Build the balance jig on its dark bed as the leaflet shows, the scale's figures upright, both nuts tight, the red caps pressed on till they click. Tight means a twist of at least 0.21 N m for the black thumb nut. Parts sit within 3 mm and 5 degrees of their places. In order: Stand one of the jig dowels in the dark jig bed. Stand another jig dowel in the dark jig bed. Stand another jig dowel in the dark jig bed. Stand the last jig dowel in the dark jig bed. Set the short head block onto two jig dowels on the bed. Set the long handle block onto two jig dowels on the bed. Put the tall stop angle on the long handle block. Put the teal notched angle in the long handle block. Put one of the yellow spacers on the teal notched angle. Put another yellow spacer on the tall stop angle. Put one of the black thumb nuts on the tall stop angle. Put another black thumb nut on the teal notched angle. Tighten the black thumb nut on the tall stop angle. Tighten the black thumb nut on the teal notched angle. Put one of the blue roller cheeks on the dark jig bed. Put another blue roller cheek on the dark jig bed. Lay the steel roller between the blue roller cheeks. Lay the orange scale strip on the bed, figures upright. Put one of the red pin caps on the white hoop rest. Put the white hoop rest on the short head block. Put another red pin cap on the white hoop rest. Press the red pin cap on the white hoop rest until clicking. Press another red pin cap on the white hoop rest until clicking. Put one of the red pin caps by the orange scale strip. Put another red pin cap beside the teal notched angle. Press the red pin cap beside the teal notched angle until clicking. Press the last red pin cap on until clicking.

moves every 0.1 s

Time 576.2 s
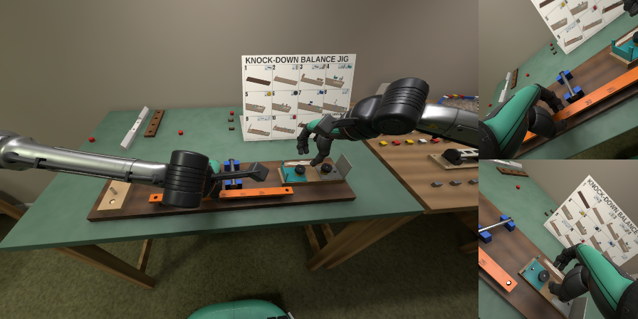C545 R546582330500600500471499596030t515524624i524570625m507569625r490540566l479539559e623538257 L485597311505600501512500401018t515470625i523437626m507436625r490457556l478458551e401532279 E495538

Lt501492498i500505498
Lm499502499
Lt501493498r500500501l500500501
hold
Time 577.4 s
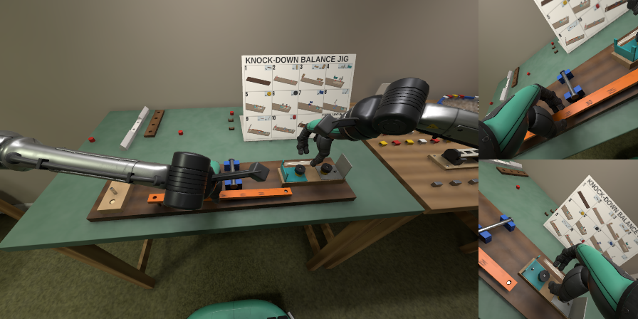C545 R546582330500600500471499596030t515524624i524570625m507569625r490540566l479539559e623538257 L485597310505600501514500401017t515470624i524438625m506437625r490457556l478458551e402532280 E495538

L500502500t501487497m500504499
Lt501487496i498508498m500505499
hold
hold
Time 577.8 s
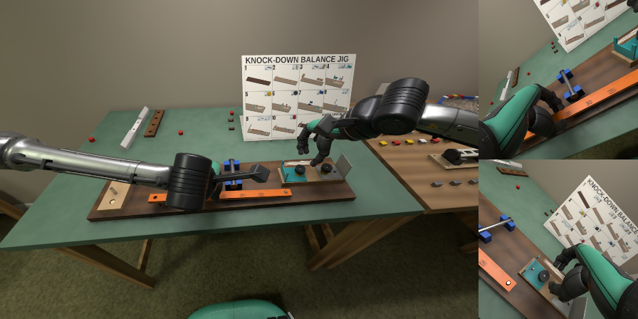C545 R546582330500600500471499596030t515524624i524570625m507569625r490540566l479539559e623538257 L485598310504600500514500401017t515469624i524437626m507436625r490457556l478458551e402532280 E495538

L500501499t502489497i499507497m499504498
L499502499500500499500i499507498
L499503500500500498500t502490498i499506498
L499503500t502488497i499507498
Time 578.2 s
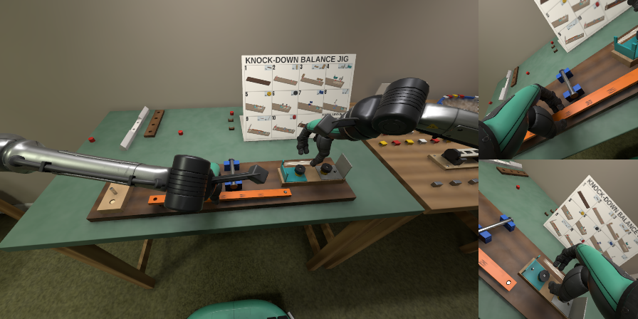C545 R546582330500600500471499596030t515524624i524570625m507569625r490540566l479539559e623538257 L485599310506600500514500401018t515470624i523437626m506436625r490457556l478458551e401533279 E495538

L499503500501500498500t502487497i499508498m500505499
L500503499501500497500
L500503499t501488497
L500502500t501489497i499507498m500504499
